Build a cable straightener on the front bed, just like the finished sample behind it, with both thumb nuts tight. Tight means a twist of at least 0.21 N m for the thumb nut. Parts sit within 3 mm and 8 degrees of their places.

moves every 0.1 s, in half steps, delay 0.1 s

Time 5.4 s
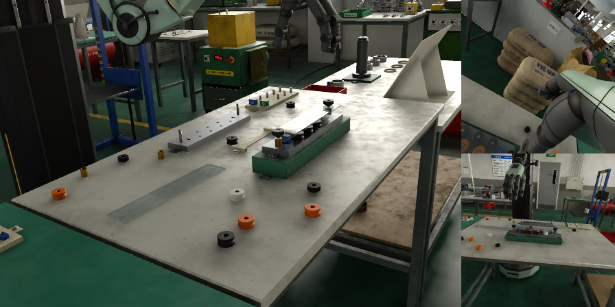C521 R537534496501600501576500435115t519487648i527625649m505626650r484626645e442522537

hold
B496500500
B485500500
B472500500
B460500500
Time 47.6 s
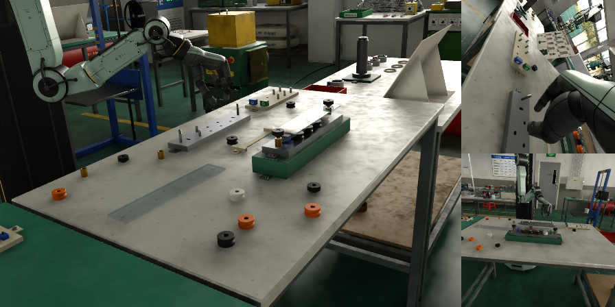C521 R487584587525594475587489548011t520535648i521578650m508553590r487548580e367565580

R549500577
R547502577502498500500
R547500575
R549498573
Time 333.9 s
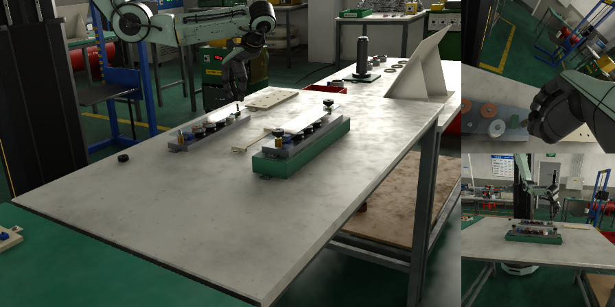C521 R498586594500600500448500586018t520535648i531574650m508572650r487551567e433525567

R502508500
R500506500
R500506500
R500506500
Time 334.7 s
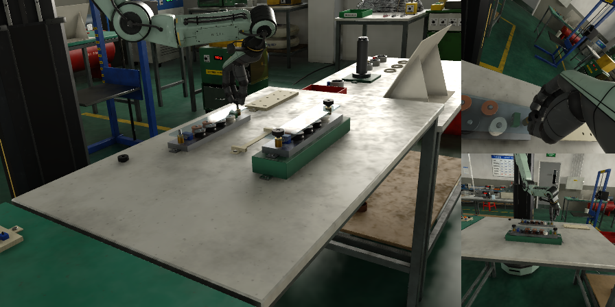C521 R498588594500600500448500586018t520535648i531574650m508572650r487551567e434524567

Rt501514497
Rt501515496i498493498m500493497
R498504498
R498504498500502500500
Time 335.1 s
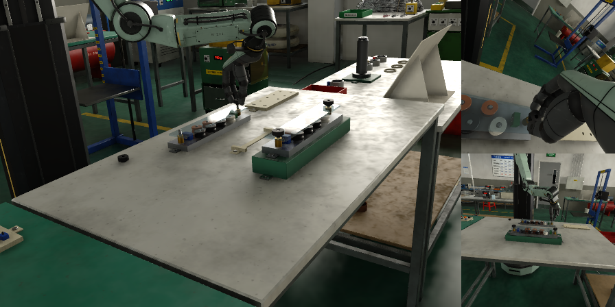C521 R498588594500600500448500586018t520536648i531574650m508572650r487551567e434524567

R500502500500512500500t501512497i499494498m500494498
R502500500500522500500t500509498i499495499m500495499
R500500498500528500500
R498500498500534500500m500495498
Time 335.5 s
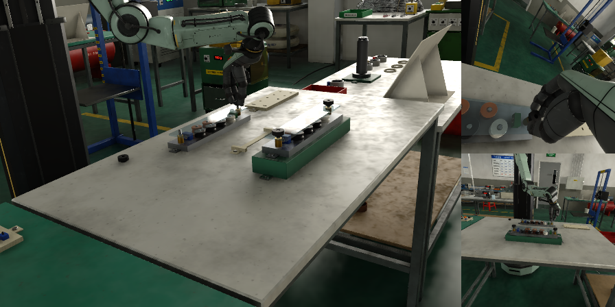C521 R498589594499600500456500590018t520536648i531574650m508572650r487551567e431525567

R500500500500536500500t500511497i499494498
R500500500500536500500t500512497i499493498m500494497
R500500500500536498500t500514497m500493497
R500500500500536498500t501515496i499493497
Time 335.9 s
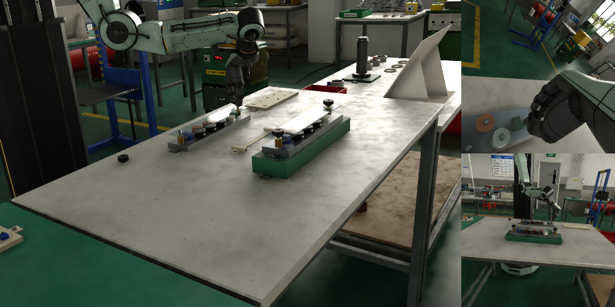C521 R498589594499600500482500598018t520535649i530574650m508572650r487551567e424530565

R500500500502536500500
R500500498502536500500
R500500500500536500500
R498500500500534500500
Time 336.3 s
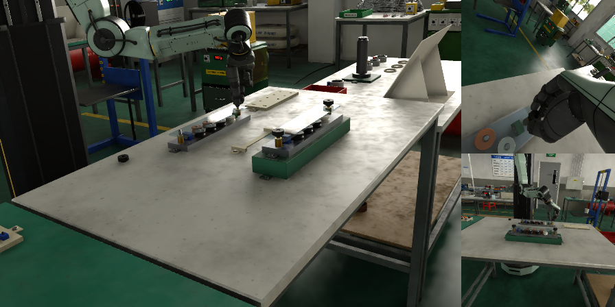C521 R499589594499600501510499599018t520536649i531574649m508572650r487551567e415533564

R498500500500534498500
R500500500500536498500
R500500500500536500500
R500502500500536500500
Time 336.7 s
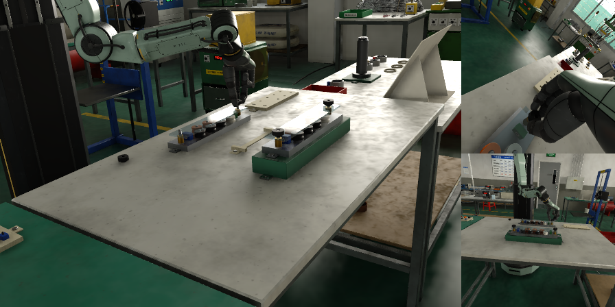C521 R499589594499600501537500593018t520536649i531574649m508572650r487551567e407536565

R500500500500536498500
R498500500500534498500
R498500500500534500500
R500500500500536500500
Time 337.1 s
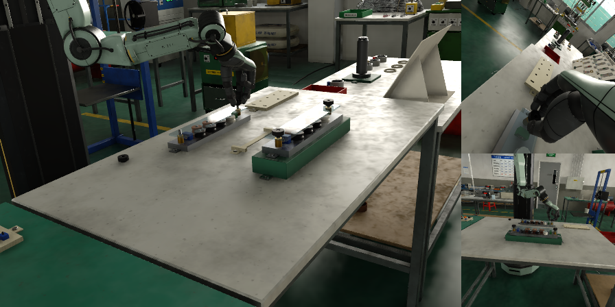C521 R499589594500600501561500579018t520536649i531574649m508572650r487551567e398538566

R502500500500536498500
R500500498500536498500
R500500500500536500500
R500500500500536500500
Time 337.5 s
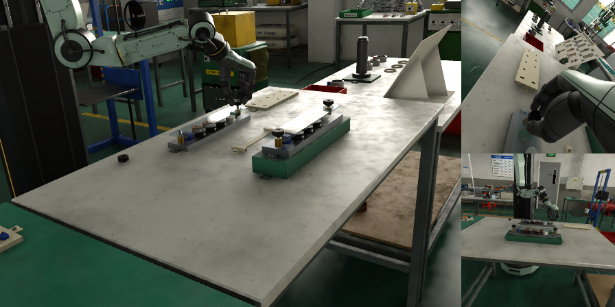C521 R499589594500600501581499559018t520536649i531574649m508572650r487551567e392539566

R500500500500534500500
R500500500498534500500
R500500500498532498500
R500500500500526498500
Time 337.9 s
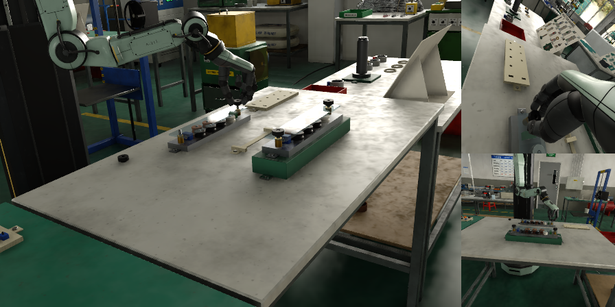C521 R499589594500600501594500534018t520536649i531574649m508572650r487551567e388539567

hold
R500500500500502500500
R500500500t500512497i499494499m499494497
Rt499510498i499495499m500495498
